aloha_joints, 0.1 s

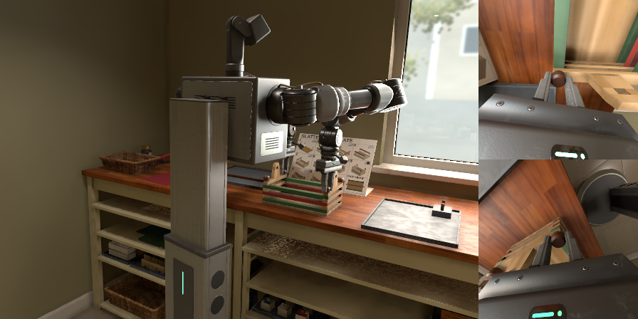R joints 98 25 -116 122 -67 -5 102, 426 -178 119, 0 0 -100, -99 14 0, 27. L joints 103 10 -127 91 -55 12 -100, 551 130 120, 1 1 -100, -100 0 -1, 27. Torso joints 874. Base. Camera -904 -900 515, 73 66 -19, 68 -74 3
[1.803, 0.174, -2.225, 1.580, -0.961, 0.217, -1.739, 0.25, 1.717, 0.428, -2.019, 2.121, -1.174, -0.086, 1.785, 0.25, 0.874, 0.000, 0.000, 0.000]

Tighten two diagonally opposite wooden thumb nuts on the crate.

[1.807, 0.178, -2.228, 1.589, -0.951, 0.217, -2.114, 0.38, 1.704, 0.431, -1.996, 2.120, -1.196, -0.086, 2.165, 0.37, 0.873, 0.000, 0.000, 0.000]
